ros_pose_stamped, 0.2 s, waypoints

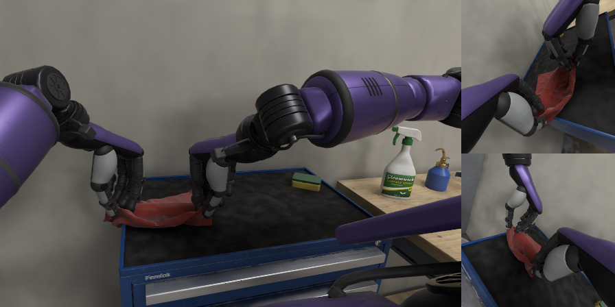R 668 388 61, 16 6 -99, 93 34 17, 0, tips 26 73 218, 37 94 221, 7 89 220, -22 88 213, -48 91 191. L 749 593 42, 0 0 -100, -71 71 0, 23, tips 26 -58 218, 37 -106 220, 7 -108 220, -23 -111 215, -49 -114 192. Camera 12 541 431, 90 -29 -32, -29 -96 5
right_pose: {position: {x: 0.6678, y: 0.3882, z: 0.0606}, orientation: {x: 0.571, y: 0.817, z: 0.071, w: 0.048}}
right_gripper: {position: 0.0000}
right_thumb: {thumb_x: 0.0261, thumb_y: 0.0731, thumb_z: 0.2179}
right_index: {index_x: 0.0367, index_y: 0.0936, index_z: 0.2210}
right_middle: {middle_x: 0.0072, middle_y: 0.0890, middle_z: 0.2205}
right_ring: {ring_x: -0.0218, ring_y: 0.0881, ring_z: 0.2126}
right_little: {little_x: -0.0477, little_y: 0.0913, little_z: 0.1912}
left_pose: {position: {x: 0.7491, y: 0.5928, z: 0.0424}, orientation: {x: 0.384, y: -0.923, z: 0.000, w: 0.002}}
left_gripper: {position: 0.0229}
left_thumb: {thumb_x: 0.0264, thumb_y: -0.0580, thumb_z: 0.2176}
left_index: {index_x: 0.0368, index_y: -0.1063, index_z: 0.2205}
left_middle: {middle_x: 0.0067, middle_y: -0.1079, middle_z: 0.2199}
left_ring: {ring_x: -0.0225, ring_y: -0.1114, ring_z: 0.2149}
left_little: {little_x: -0.0492, little_y: -0.1143, little_z: 0.1919}

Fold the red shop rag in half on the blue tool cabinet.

right_pose: {position: {x: 0.6683, y: 0.3904, z: 0.0546}, orientation: {x: 0.570, y: 0.817, z: 0.072, w: 0.049}}
right_thumb: {thumb_x: 0.0286, thumb_y: 0.0993, thumb_z: 0.2086}
right_index: {index_x: 0.0353, index_y: 0.0756, index_z: 0.2146}
right_middle: {middle_x: 0.0079, middle_y: 0.0808, middle_z: 0.2163}
right_little: {little_x: -0.0482, little_y: 0.0921, little_z: 0.1912}
left_pose: {position: {x: 0.7488, y: 0.5929, z: 0.0427}, orientation: {x: 0.384, y: -0.923, z: 0.000, w: 0.002}}
left_gripper: {position: 0.0513}
left_thumb: {thumb_x: 0.0264, thumb_y: -0.0430, thumb_z: 0.2176}
left_index: {index_x: 0.0361, index_y: -0.1210, index_z: 0.2189}
left_middle: {middle_x: 0.0067, middle_y: -0.1199, middle_z: 0.2189}
left_ring: {ring_x: -0.0215, ring_y: -0.1213, ring_z: 0.2129}
left_little: {little_x: -0.0482, little_y: -0.1243, little_z: 0.1909}
